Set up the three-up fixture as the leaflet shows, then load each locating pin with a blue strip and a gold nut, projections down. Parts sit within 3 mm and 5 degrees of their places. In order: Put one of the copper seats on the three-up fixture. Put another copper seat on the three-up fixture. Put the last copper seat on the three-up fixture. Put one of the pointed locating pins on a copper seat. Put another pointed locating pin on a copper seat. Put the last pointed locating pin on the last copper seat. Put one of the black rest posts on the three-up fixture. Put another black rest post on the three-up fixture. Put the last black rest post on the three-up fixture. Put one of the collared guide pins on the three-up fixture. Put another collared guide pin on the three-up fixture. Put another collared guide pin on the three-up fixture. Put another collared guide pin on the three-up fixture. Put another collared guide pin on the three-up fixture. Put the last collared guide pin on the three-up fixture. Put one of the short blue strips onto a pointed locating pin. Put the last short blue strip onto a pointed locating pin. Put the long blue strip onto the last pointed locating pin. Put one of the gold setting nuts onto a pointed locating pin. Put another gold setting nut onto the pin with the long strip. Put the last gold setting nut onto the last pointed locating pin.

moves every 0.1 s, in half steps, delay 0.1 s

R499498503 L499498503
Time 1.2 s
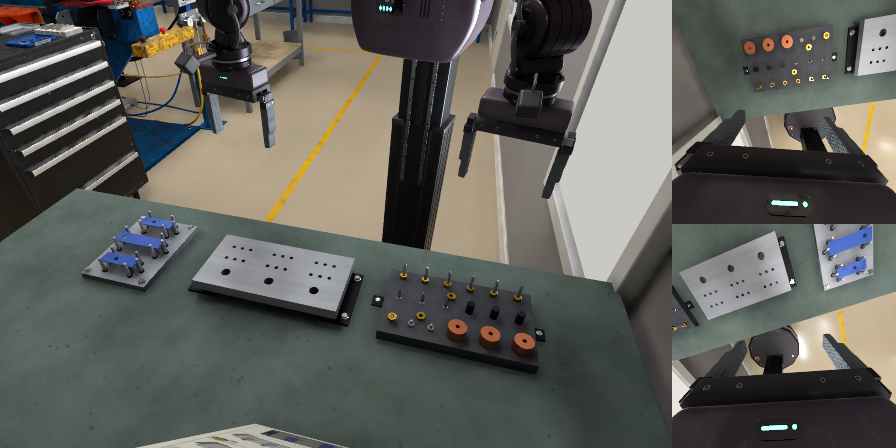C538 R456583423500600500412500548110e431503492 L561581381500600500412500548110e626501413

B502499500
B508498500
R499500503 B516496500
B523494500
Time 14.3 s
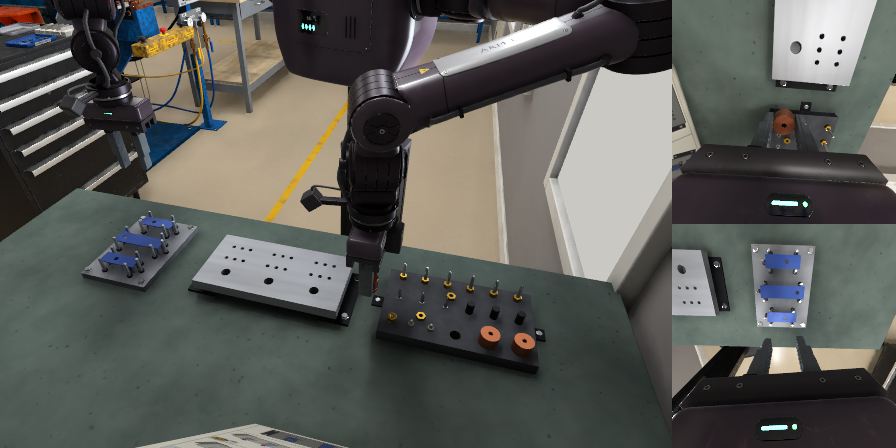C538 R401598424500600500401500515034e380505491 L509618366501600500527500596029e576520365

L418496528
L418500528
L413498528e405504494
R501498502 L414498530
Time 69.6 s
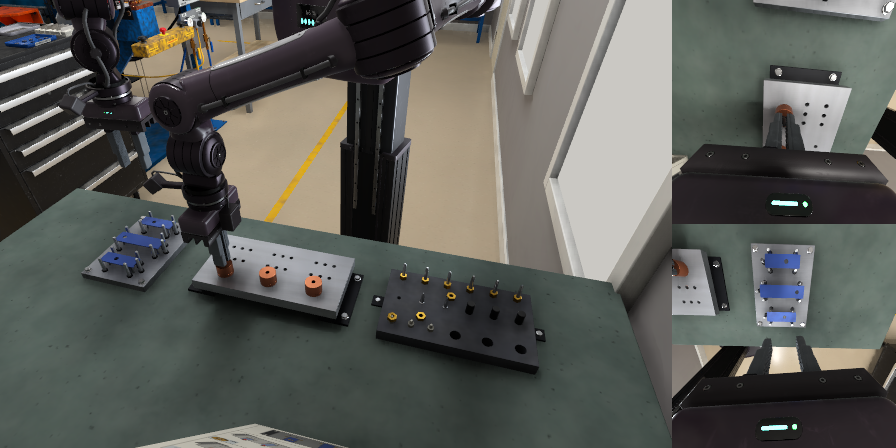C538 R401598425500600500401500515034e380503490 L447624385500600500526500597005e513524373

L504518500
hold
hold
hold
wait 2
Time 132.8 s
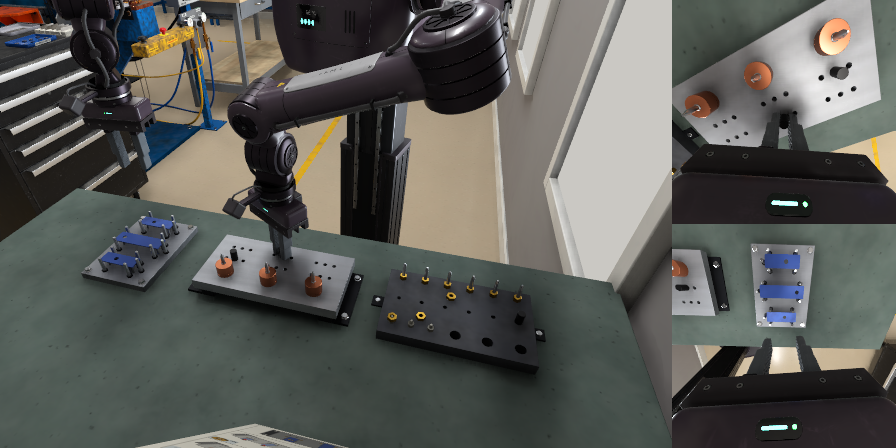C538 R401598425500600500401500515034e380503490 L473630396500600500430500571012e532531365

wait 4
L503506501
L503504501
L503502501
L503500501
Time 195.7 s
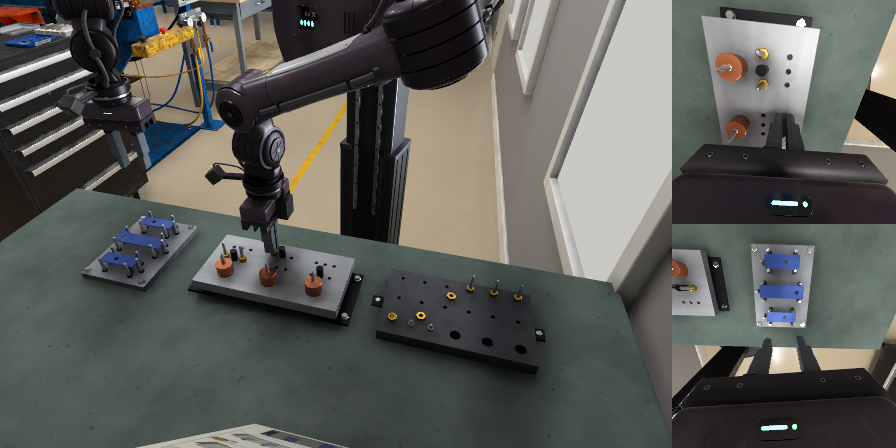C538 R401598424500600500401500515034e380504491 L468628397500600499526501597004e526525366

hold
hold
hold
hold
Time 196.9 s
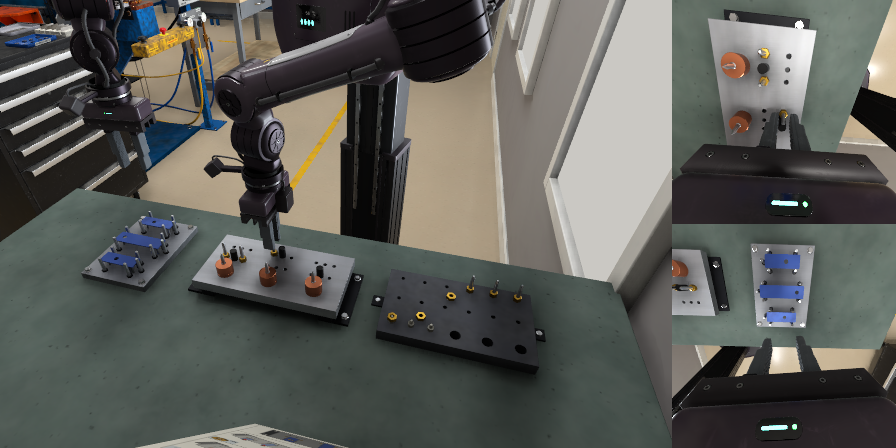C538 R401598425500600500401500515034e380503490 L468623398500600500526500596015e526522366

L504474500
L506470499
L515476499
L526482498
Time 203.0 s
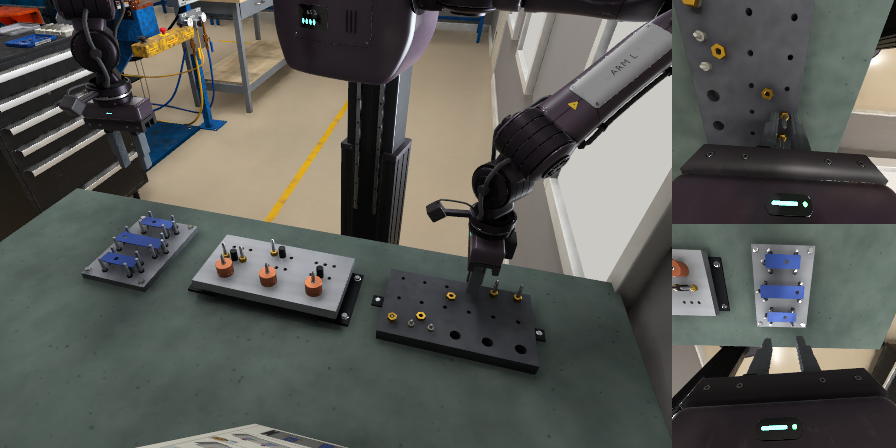C538 R401598424500600500401500515034e380503490 L559632378500600500526500596015e618522399

hold
hold
L501498502
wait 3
L501494502
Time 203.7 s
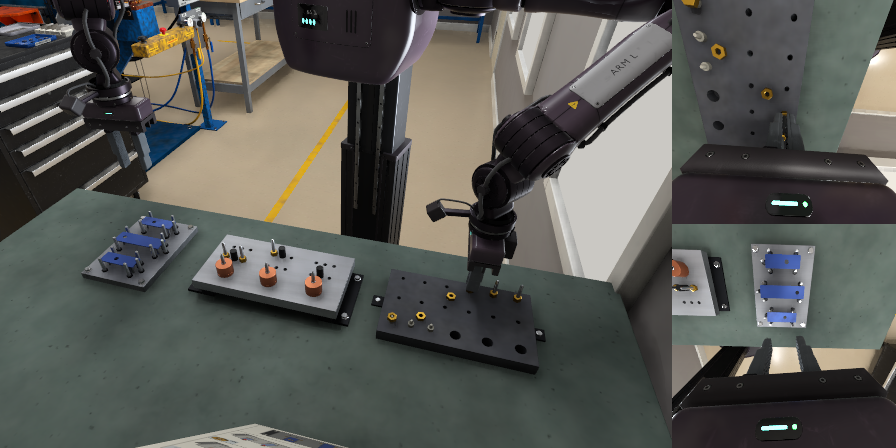C538 R401598424500600500401500515034e380503490 L559632378500600500526500596004e618522400

L501490502
L501486502
L501482502
L500480500
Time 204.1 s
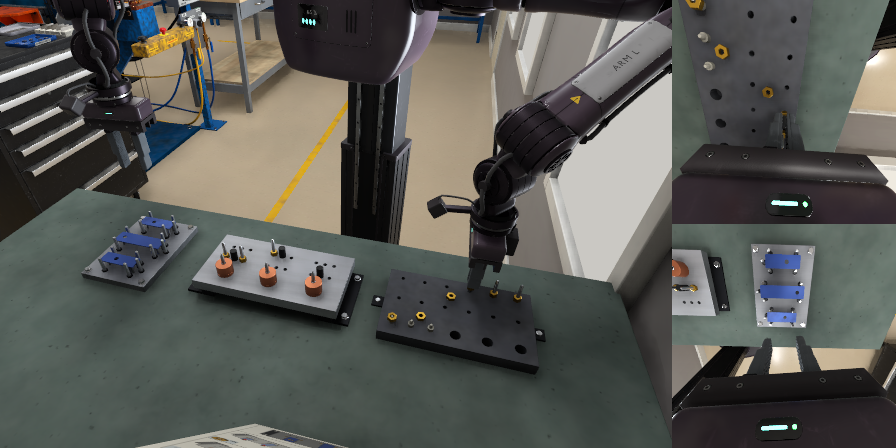C538 R401598424500600500401500515034e380503490 L559630378500600500526500596004e619522401

L498480501
L499472503e502494504
L499464503
L494462505
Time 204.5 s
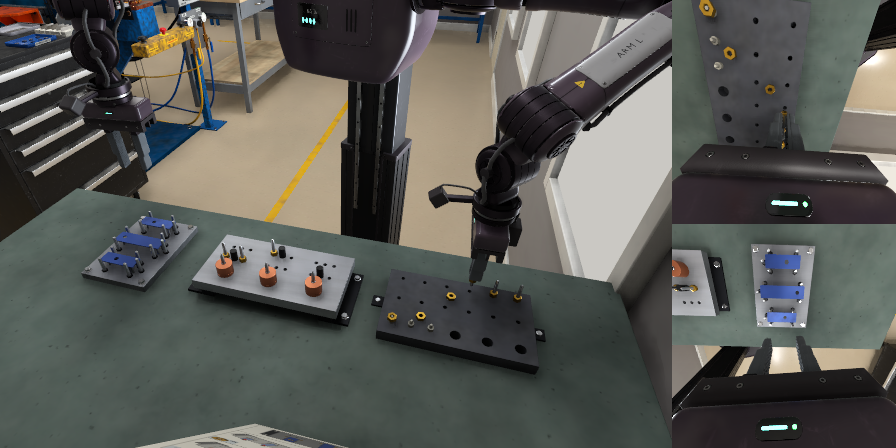C538 R401598424500600500401500515034e380502490 L559624378500600500526500596004e620522403

L487462506
L479464506
L471472508
L460482509
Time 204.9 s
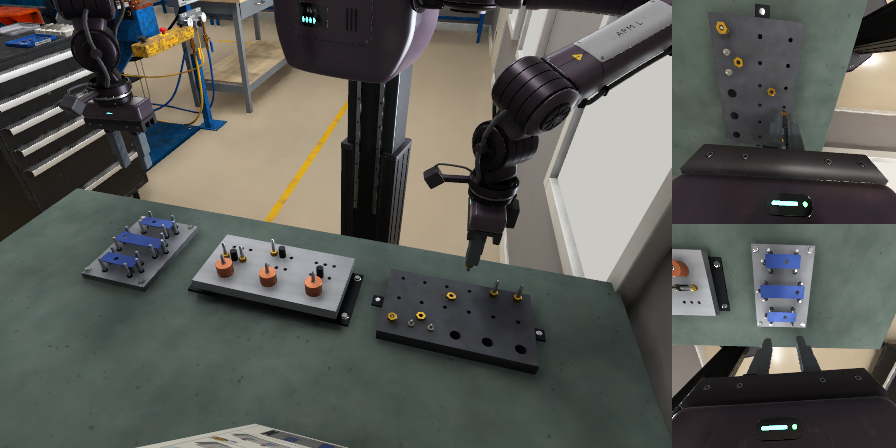C538 R401598424500600500401500515034e380502490 L555616379500600500526500597004e620522403

L450490512
L443494511e459500436
L437496512
L432496516
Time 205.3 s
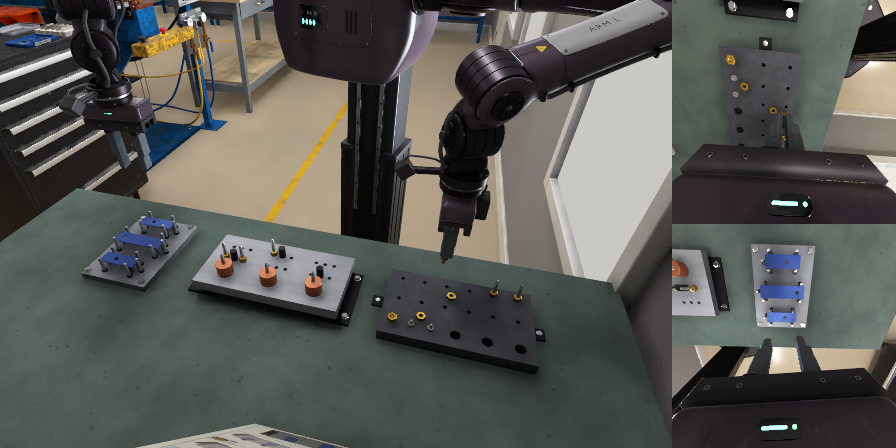C538 R401598424500600500401500515034e380503490 L543615381500600500526500597004e613521392

L426498517
L419500516
L414500516
L412498517
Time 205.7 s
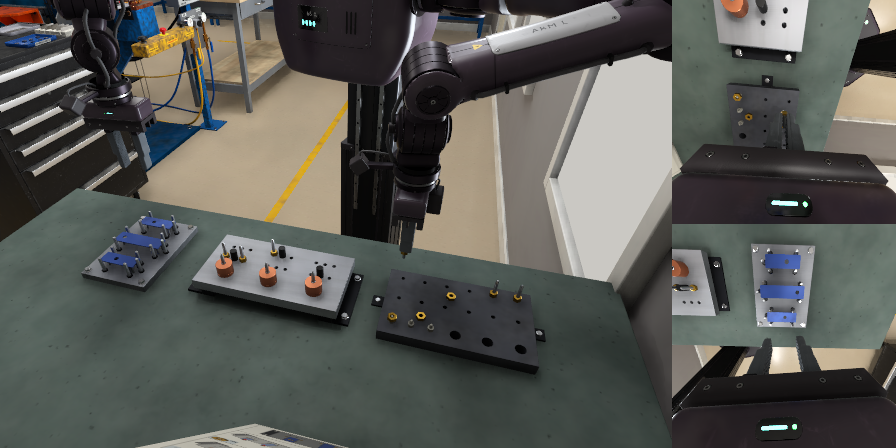C538 R401598424500600500401500515034e380503490 L526614384500600500526500596004e596520375

L413498519
L414498521e394496459
L415498523e393488469
L420498523
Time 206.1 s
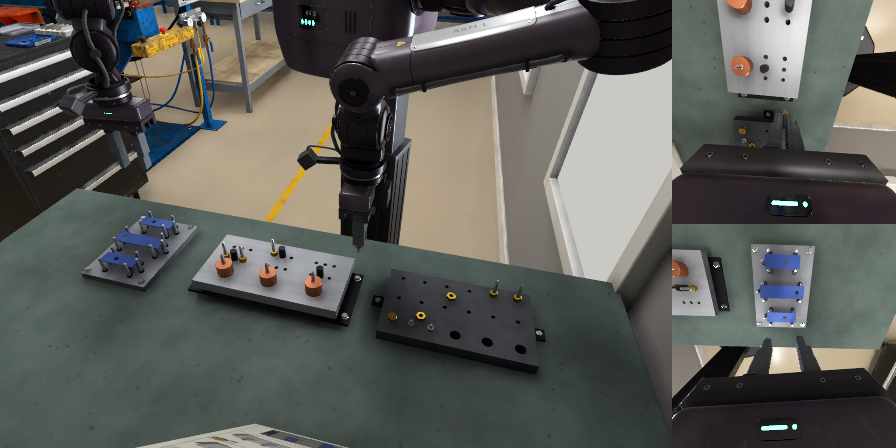C538 R401598424500600500401500515034e380503490 L506614388501600500526500596004e573520364

Re500498496 L426500522e410490489
L437502516e419482496
L443502511
L449500510
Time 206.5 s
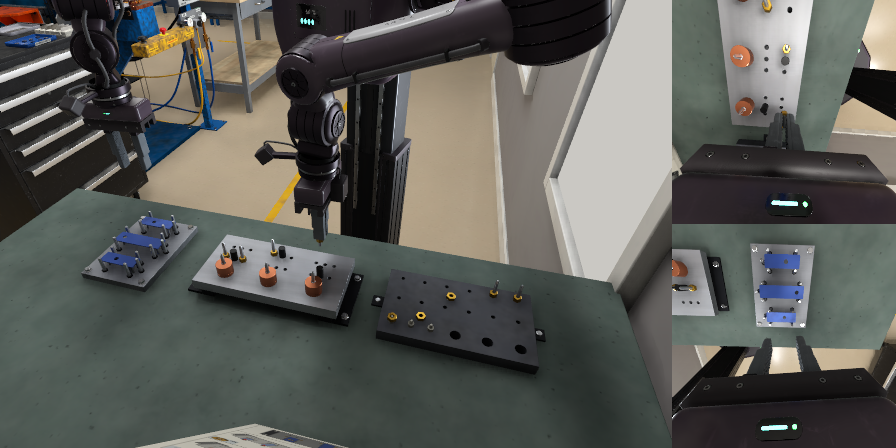C538 R401598425500600500401500515034e380502490 L490615392501600500526500596004e551517361

L456500511
L465506506
L471512505
L480520505e473508505
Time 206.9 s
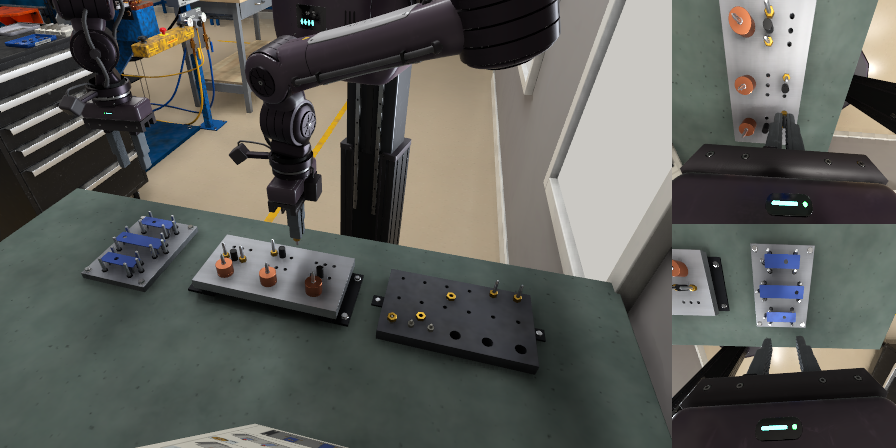C538 R401598425500600500401500515034e380503490 L480616394501600500526500596004e540518362

L488526504
L496526500
L501524502
L503518501
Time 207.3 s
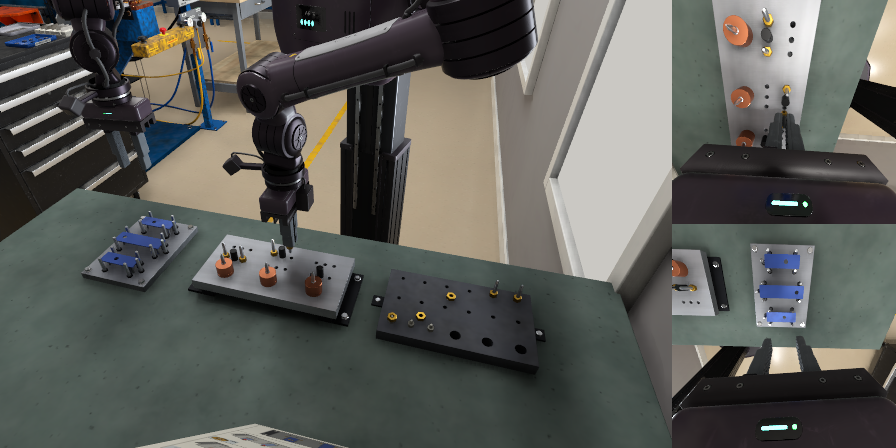C538 R401598424500600500401500515034e380503490 L477622394500600500526500597004e536521363

L503510501
hold
L503500501
hold
hold
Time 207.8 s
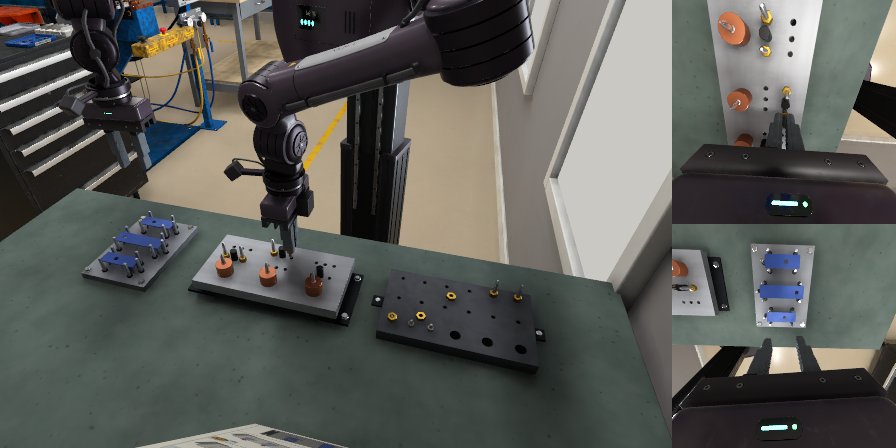C538 R401598424500600500401500515034e380503490 L477624395500600500526500596004e535523363

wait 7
L504498500
hold
hold
L503500501
hold
hold
hold
L504500503
hold
L504500503
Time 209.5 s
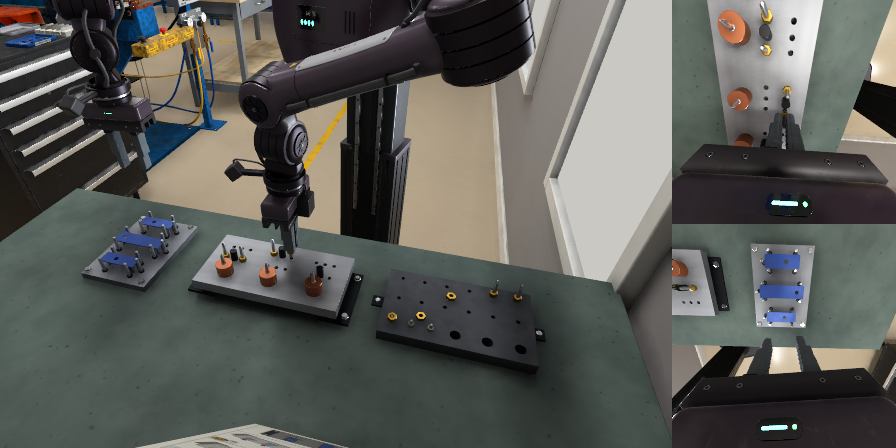C538 R401598424500600500401500515034e380503490 L477624395500600500526500596004e536523363

L503502501
L503506501
L503506501
L503506501
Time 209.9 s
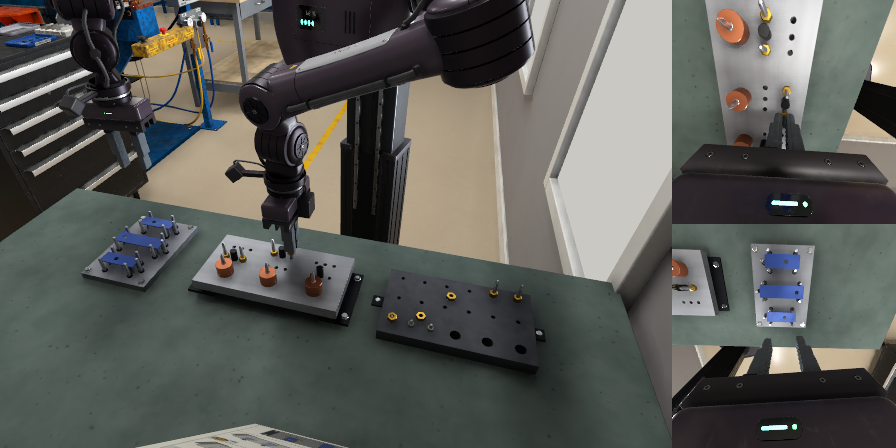C538 R401598424500600500401500515034e380503490 L477625395500600500526500596004e536523363

L503506501
L503506501
hold
hold
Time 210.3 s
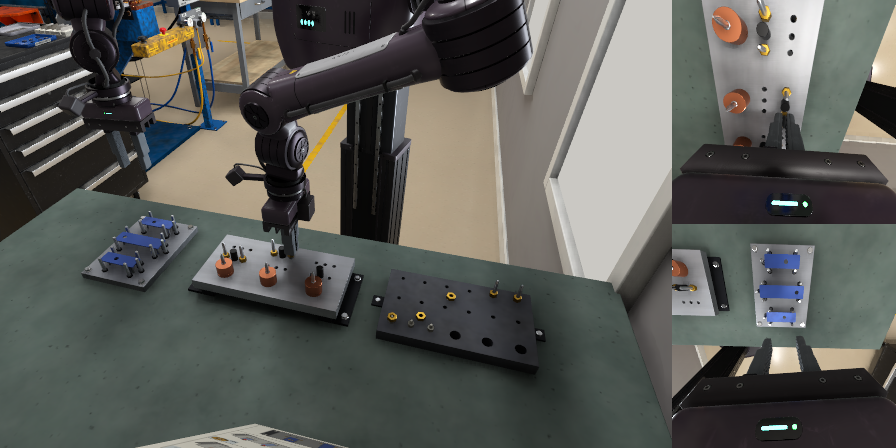C538 R401598424500600500401500515034e380503490 L477627395500600500526500597004e535524363

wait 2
L504500503
L505504502
L504506500
L504506500
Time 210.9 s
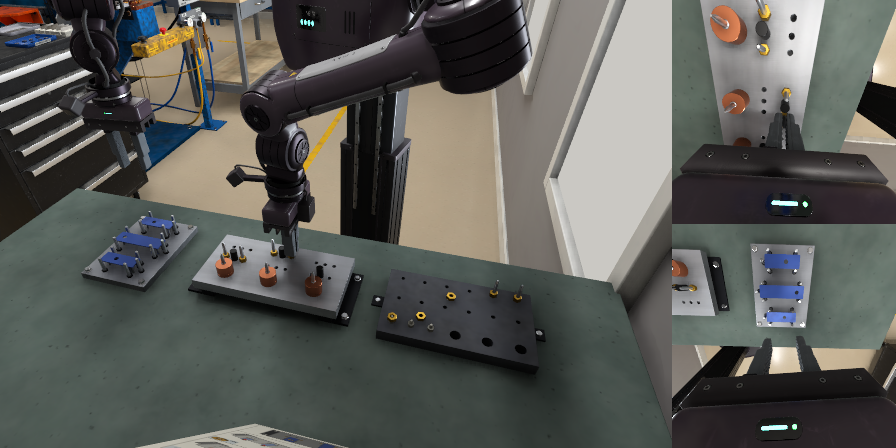C538 R401598424500600500401500515034e380503490 L477627395500600500526500596004e535524363

L504508500
L503508501
hold
L503510501
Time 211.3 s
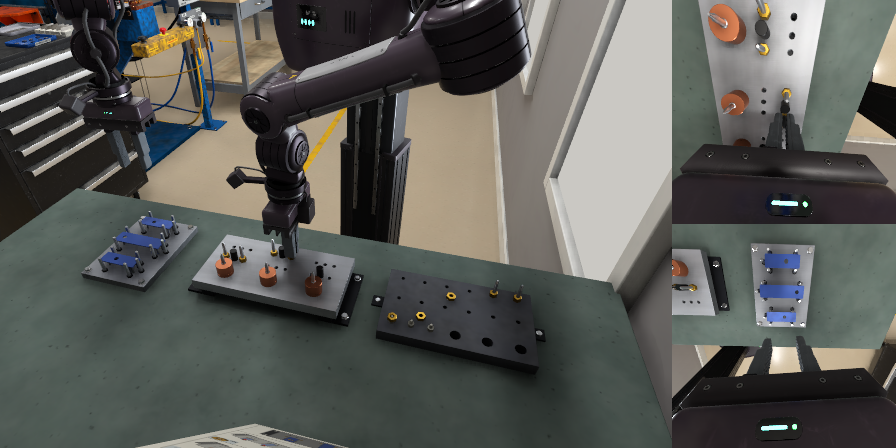C538 R401598425500600500401500515034e380503490 L477628395500600500526500596004e535525363

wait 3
L503506501
L503504501
L504502503
L504500503
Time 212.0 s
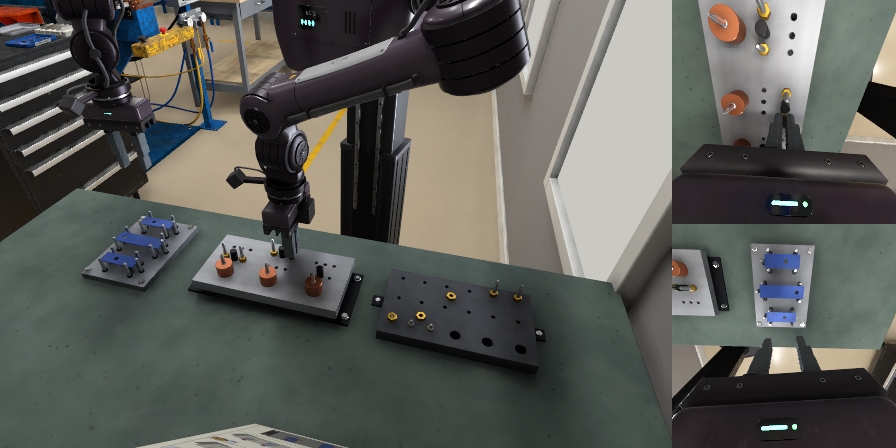C538 R401598424500600500401500515034e380503490 L477628395500600500526500596004e535525363

hold
L504500503500500500515
L504500503500500500511
hold
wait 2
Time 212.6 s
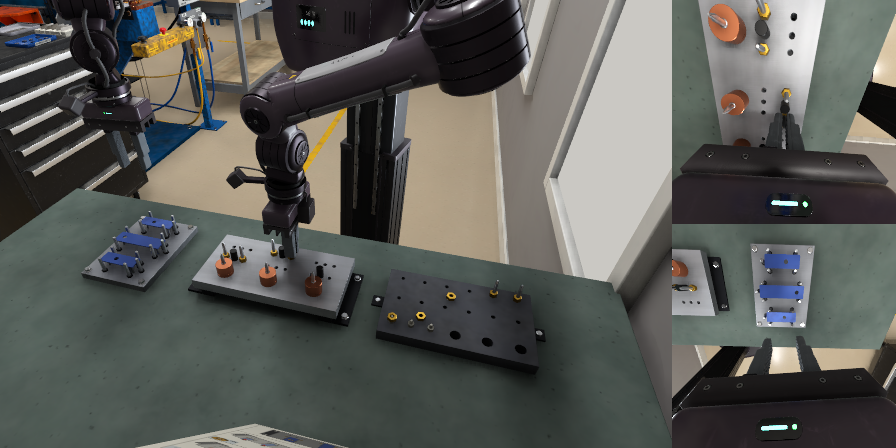C538 R401598424500600500401500515034e380503490 L477628395500600500526500596004e535525363

hold
hold
hold
L502494499
L502490499
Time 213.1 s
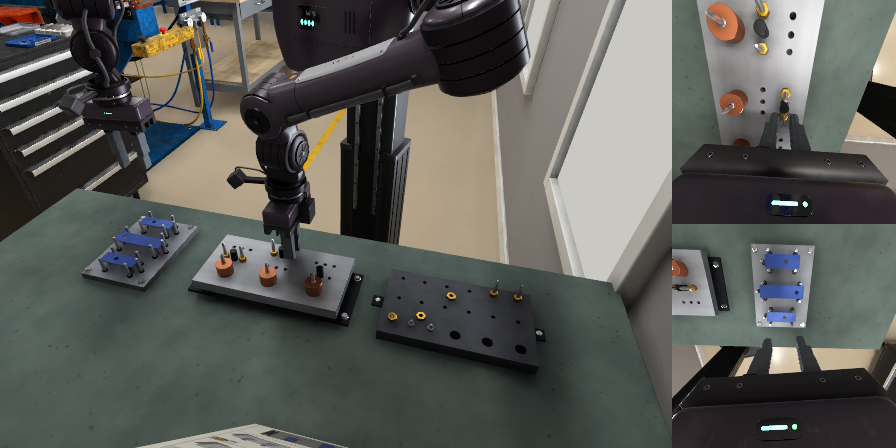C538 R401598424500600500401500515034e380503490 L478628395500600500526500596015e535525364

L503484501
L503480501
L503476501
L503476501
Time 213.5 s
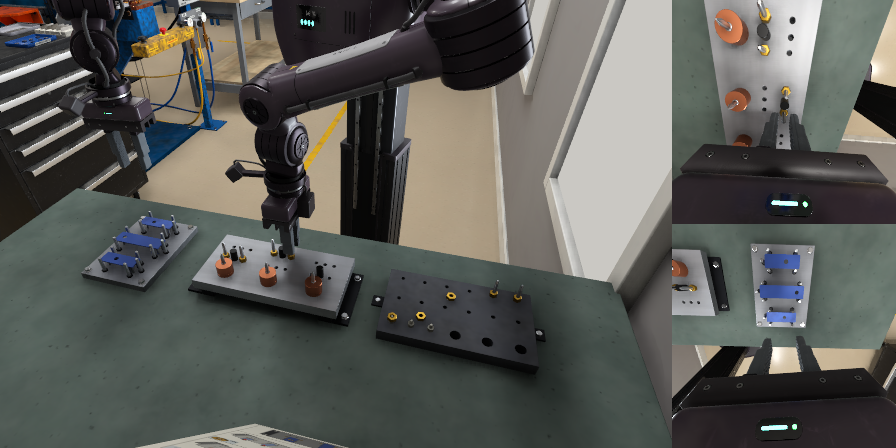C538 R401598424500600500401500515034e380503490 L477624395500600500526500596015e536524363

L503476501
L504476500e502482499
L509476500
L515476499
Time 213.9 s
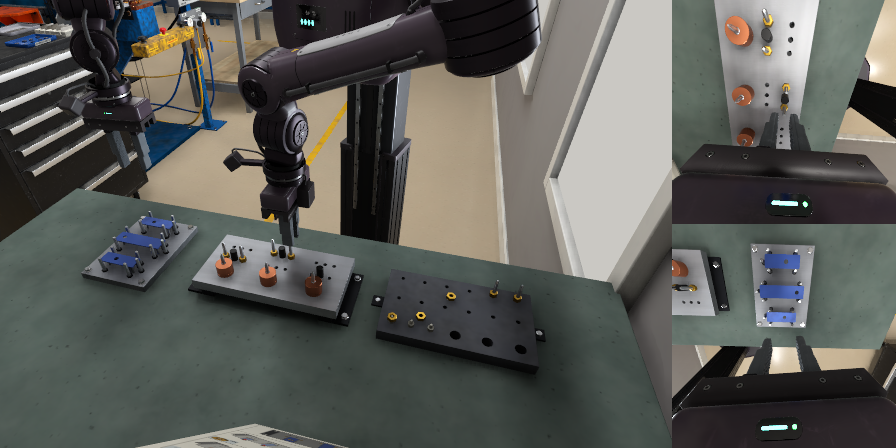C538 R401598424500600500401500515034e380503490 L478619395500600500526500596015e537520363

L523480497
L531486495
L541492493
L547496492
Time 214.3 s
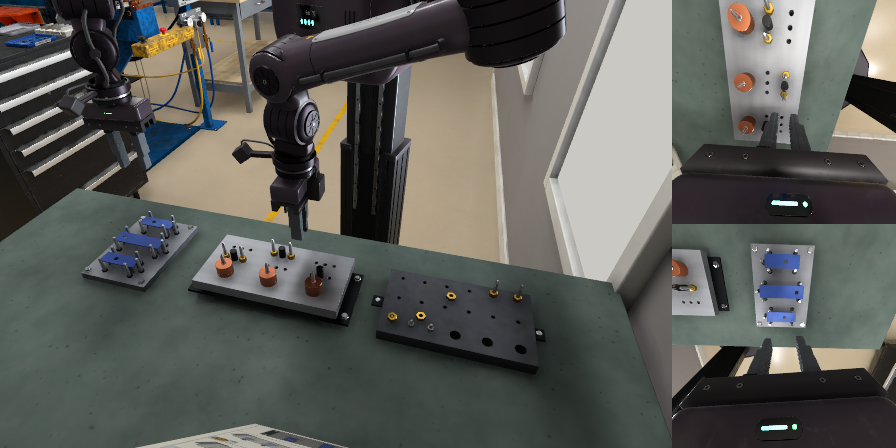C538 R401598424500600500401500515034e380503490 L483615394500600500526500596015e542518362

L554500491
L560502490e560492499
Re499500494 L570500487
L576498486
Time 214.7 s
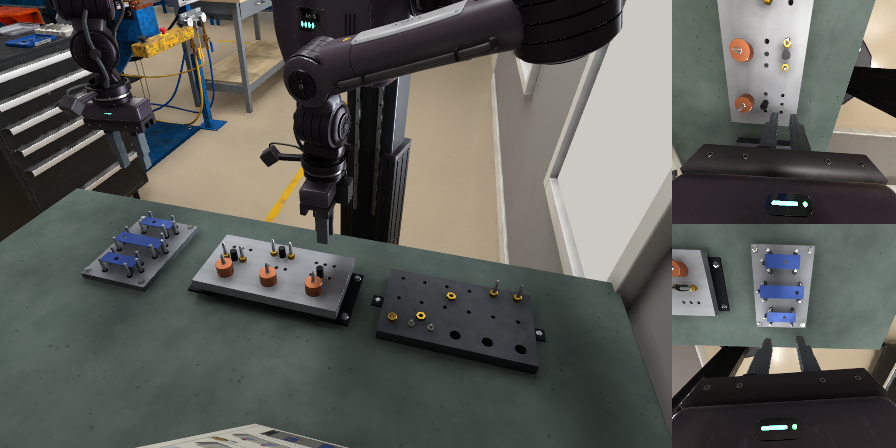C538 R401598424500600500401500515034e381503491 L495616391500600500526500596015e553516361

L582500486
L587502486
L589498482
L590500479
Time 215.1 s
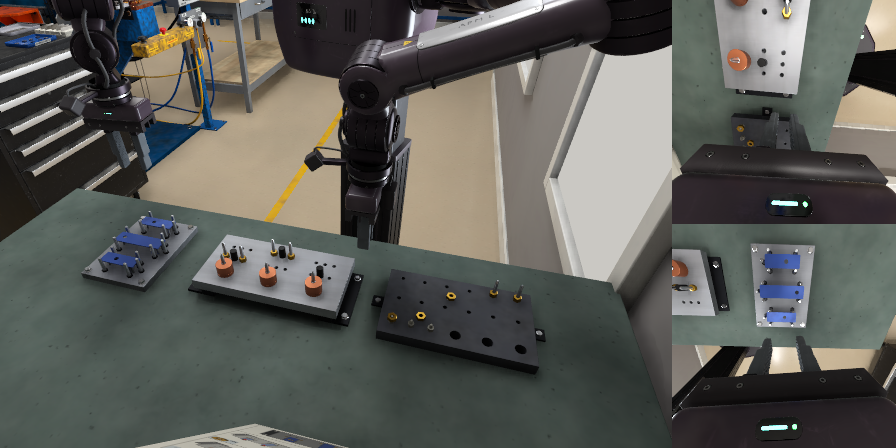C538 R401598424500600500401500515034e380503490 L513615387500600500526500596015e574515364

L588500483
L586498484
L590498484
L590500484
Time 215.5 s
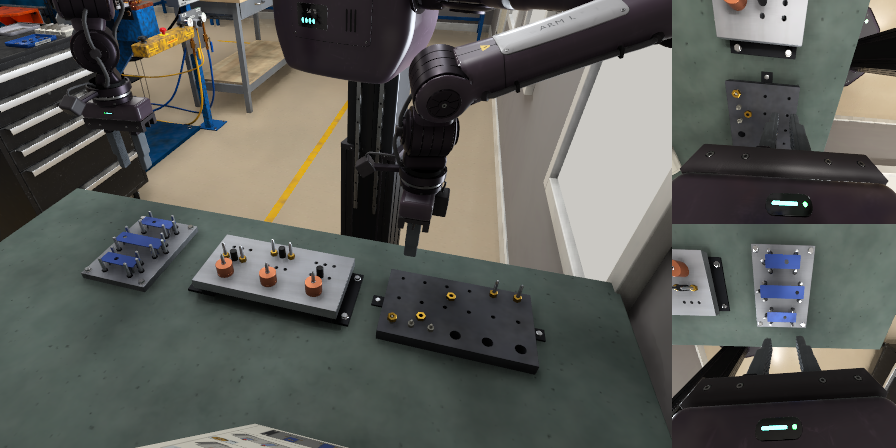C538 R401598424500600500401500515034e380503490 L533615383500600500526500596015e598517377

L584500485
L577498484
L569498486
L563500488
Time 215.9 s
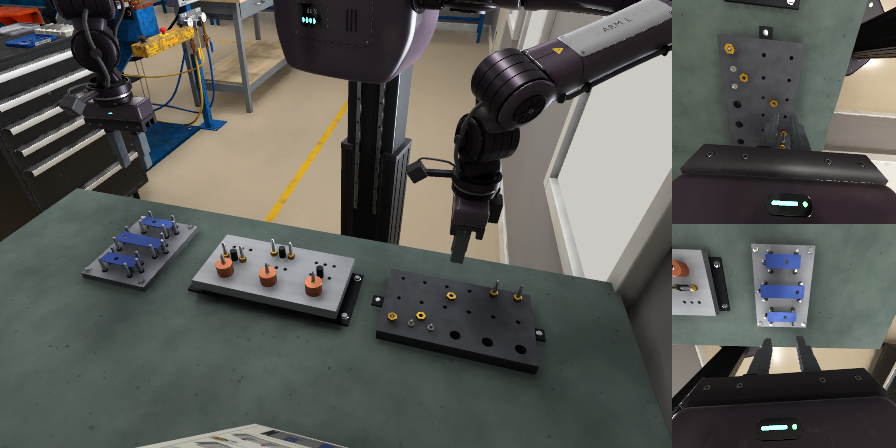C538 R401598424500600500401500515034e380503490 L551615379500600500526500596015e616521397

L556502492
L548504494
L539512494
L530520498
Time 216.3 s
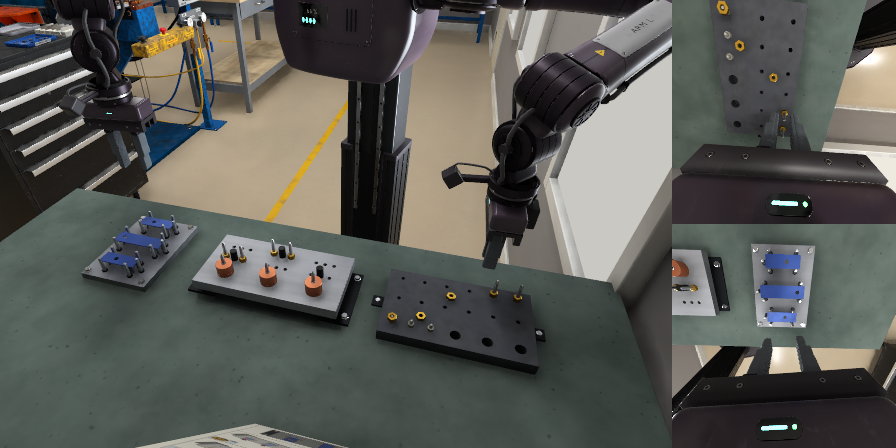C538 R401598424500600500401500515034e380503490 L563616376500600500526500596015e623523410

L522528500
L515532499
L507530501
L503528501
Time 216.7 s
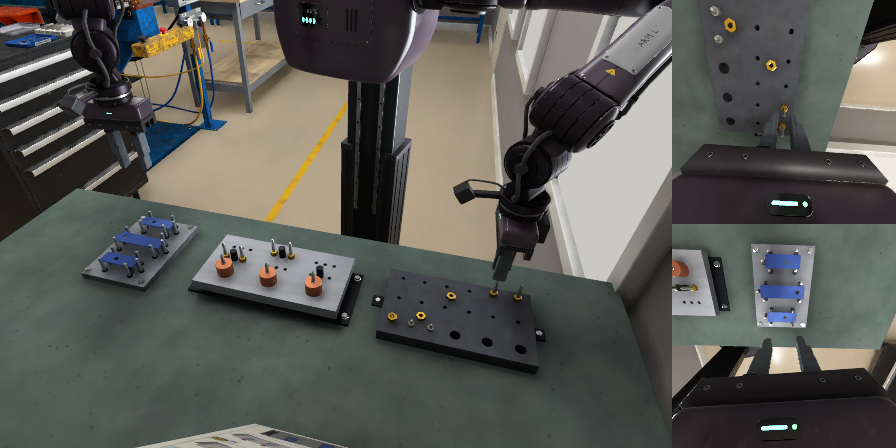C538 R401598424500600500401500515034e380503490 L568623376500600500526500596015e624523413

L501526502
L501522502
L501520502
L501520502
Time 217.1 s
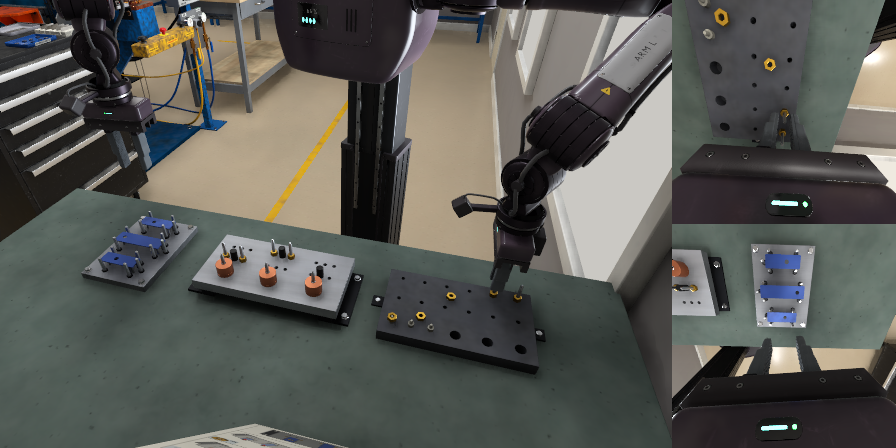C538 R401598424500600500401500515034e380503490 L568629375500600500526500596015e623522410

L501514502
L499508503
Le496494488
hold
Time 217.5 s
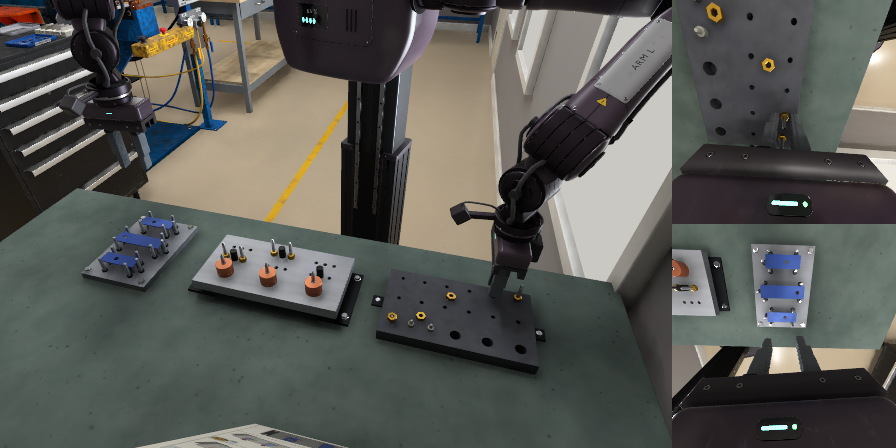C538 R401598424500600500401500515034e380503490 L568632375500600500526500596015e622522408

hold
hold
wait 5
L497500504
hold
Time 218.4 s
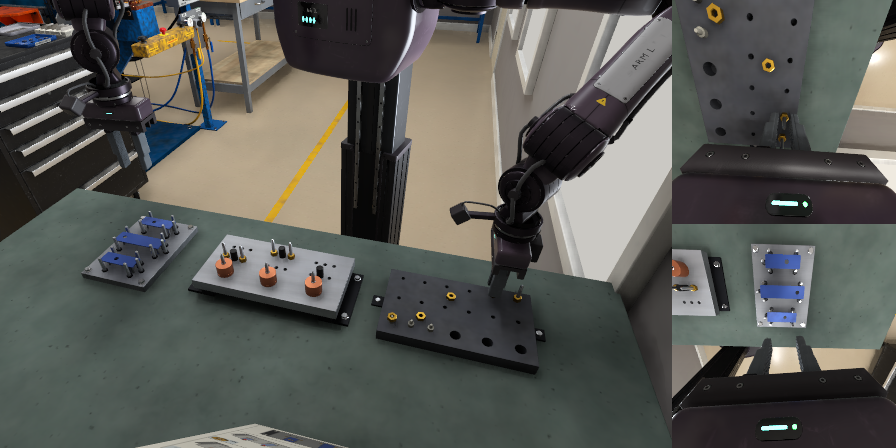C538 R401598424500600500401500515034e380502490 L568632375500600500526500596015e622521407

L499498503
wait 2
L501500502
hold
L502500504
L502500504500500500484
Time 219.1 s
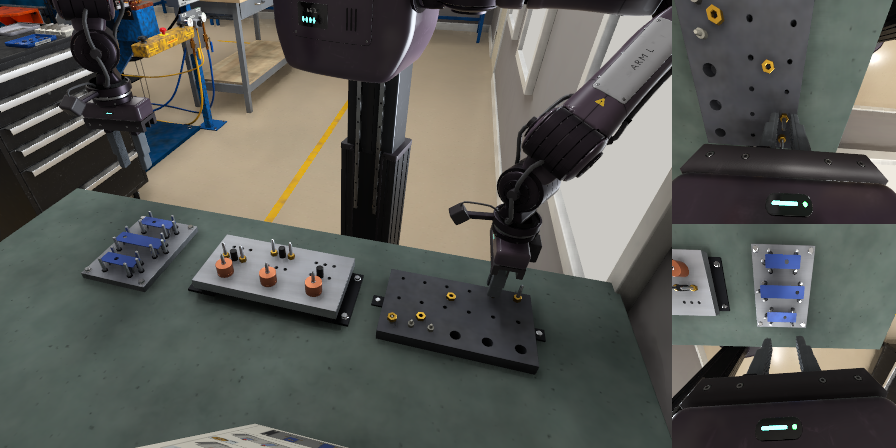C538 R401598424500600500401500515034e380502490 L567632376500600500526500596015e621521407

hold
hold
hold
hold
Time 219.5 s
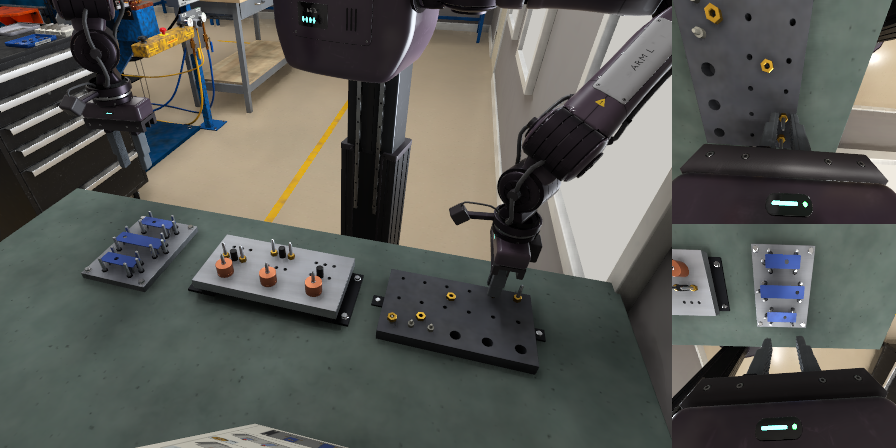C538 R401598424500600500401500515034e380502490 L568632376500600500526500596014e621521407

hold
hold
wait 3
L499494503
L499488503
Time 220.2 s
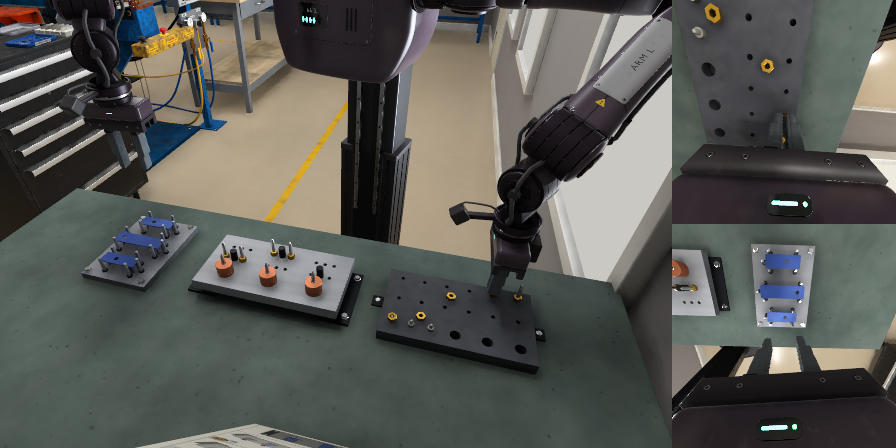C538 R401598424500600500401500515034e380502490 L568632376500600500526500596004e621521407

L499484503
L499482503
L499480503
L501476502
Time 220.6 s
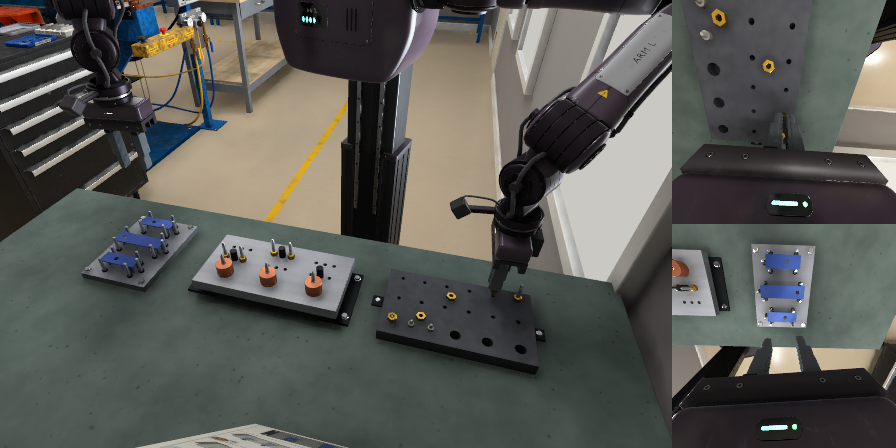C538 R401598424500600500401500515034e380502490 L567629376500600500526500596004e622521408

L499468503
L496462502
L490462503
L482464505
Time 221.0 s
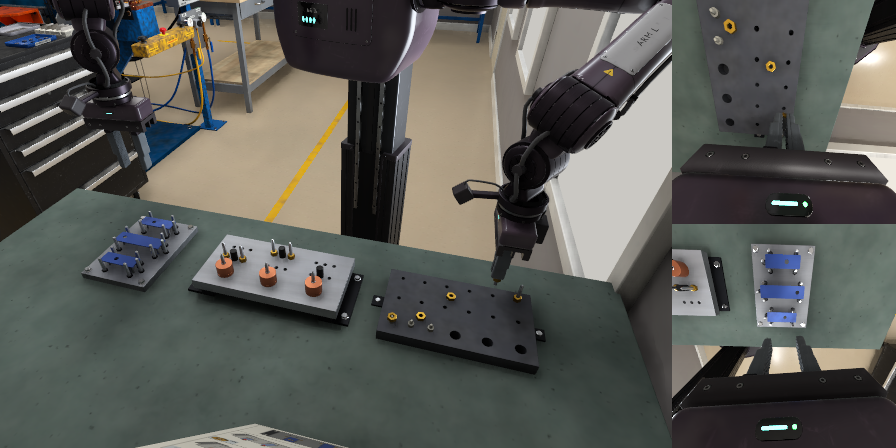C538 R401598424500600500401500515034e380502490 L567621376500600500526500597004e623521412

L472470507
L462478505
L450486507
L442494509
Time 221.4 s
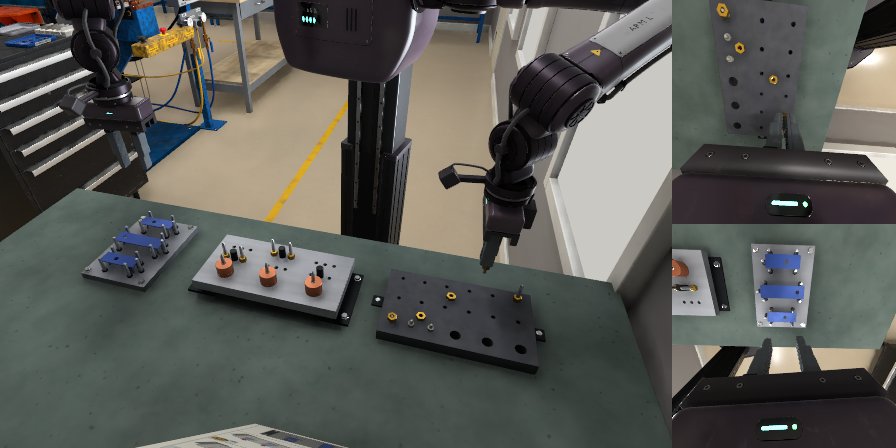C538 R401598424500600500401500515034e380502490 L560616377500600500526500597004e622521408

L435496508
L428496509
L420498509
L413500510
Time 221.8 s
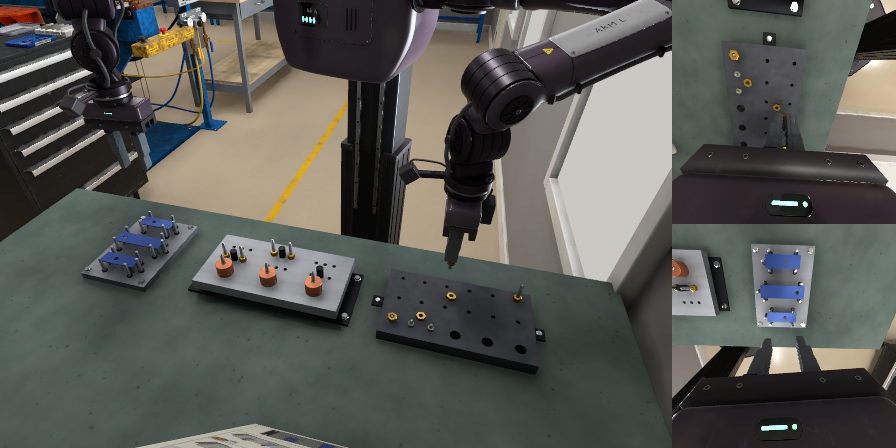C538 R401598424500600500401500515034e380502490 L544615378500600500526500597004e614520393

L410498507
L408498504
L407498506
L409498510
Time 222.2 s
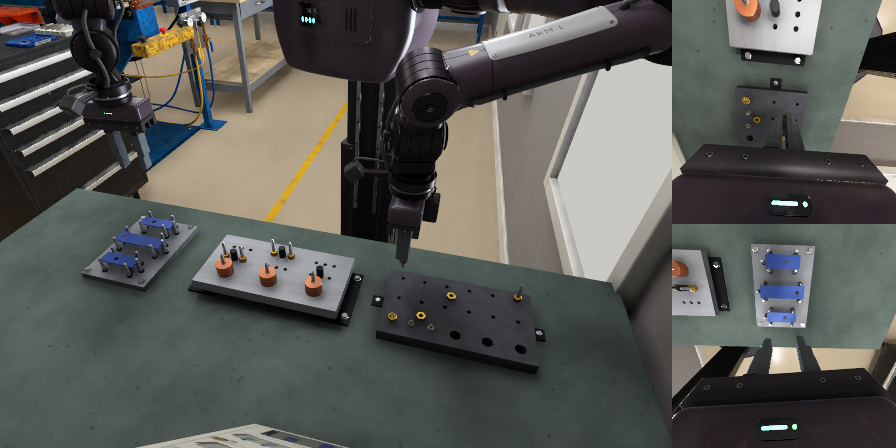C538 R401598424500600500401500515034e380502490 L524615379501600500526500596004e594520374

L414498512
L419498512e406492464
L425498511e410480472
L430498508
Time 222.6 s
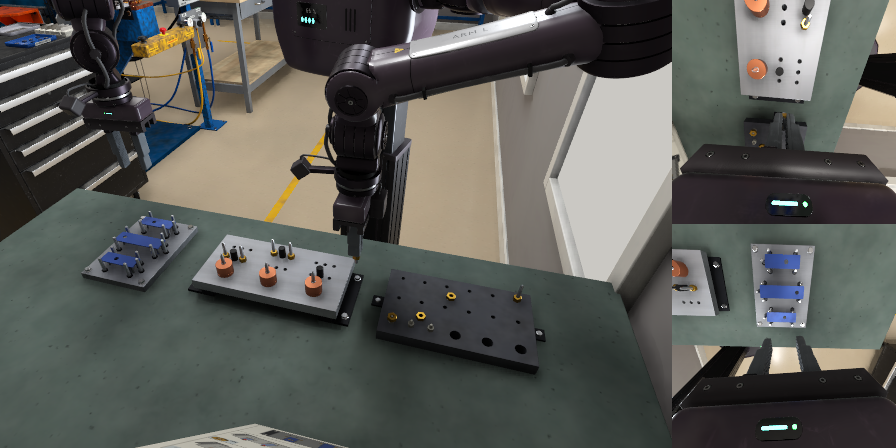C538 R401598424500600500401500515034e380503490 L504615382500600500526500596004e573520364

L441498507
L450498507
L461504506
L467512505e461504497
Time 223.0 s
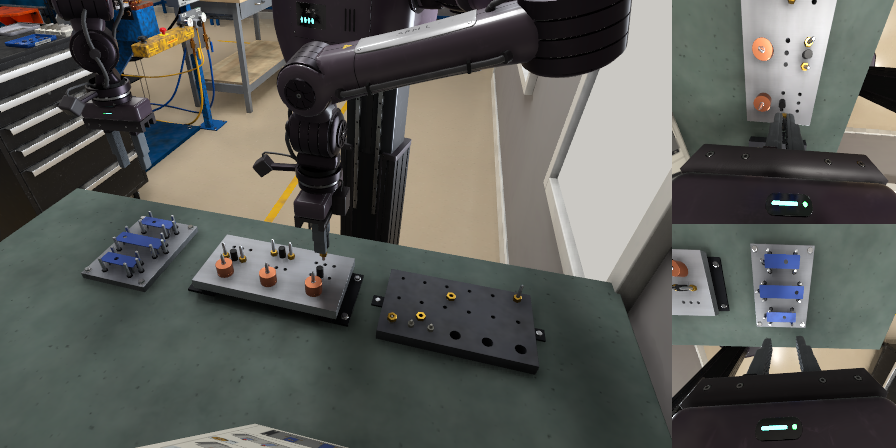C538 R401598424500600500401500515034e380503490 L491615383501600500526500596004e557520361

L478520505
L486526503
L494528501
L500526500
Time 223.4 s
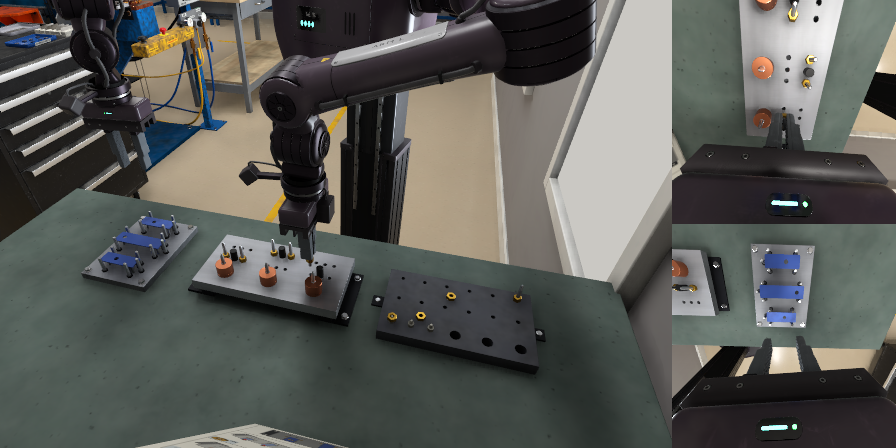C538 R401598424500600500401500515034e380504491 L486620384500600500526500596004e550522361

L503518501
L503510501
L503504501
hold
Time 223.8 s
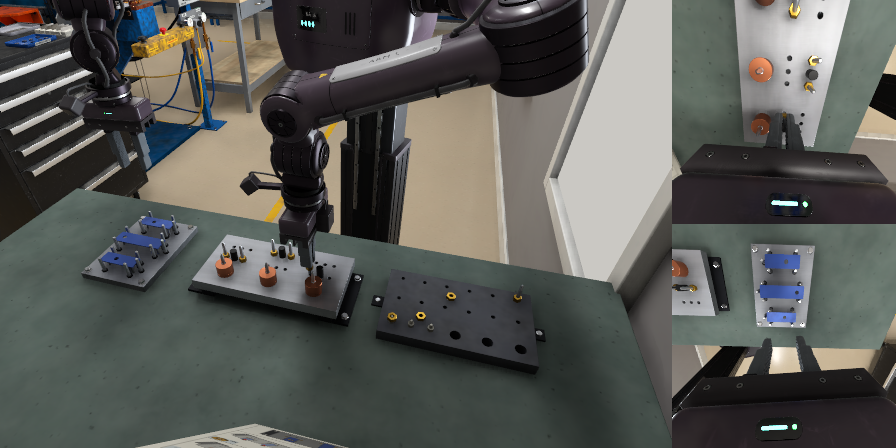C538 R401598424500600500401500515034e380504491 L486624384500600500526500596004e549524361

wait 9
L504498500
hold
hold
L503500501
